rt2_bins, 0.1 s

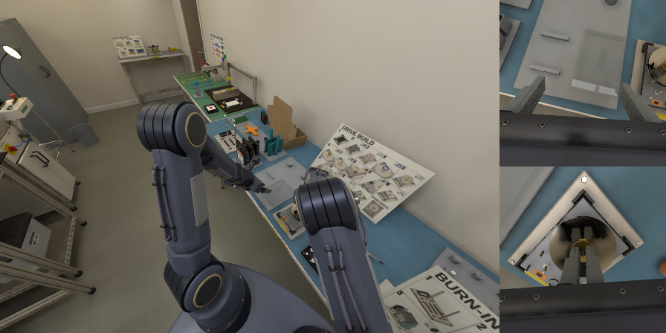R 504 22 53, 0 0 -100, 35 -94 0, 7. L 492 235 126, 61 -22 -76, -35 -94 0, 101. Camera 43 41 736, 61 34 -71, 49 -87 0

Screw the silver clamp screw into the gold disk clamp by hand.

0 128 128 128 128 128 128 203 128 128 128 128 128 128 20
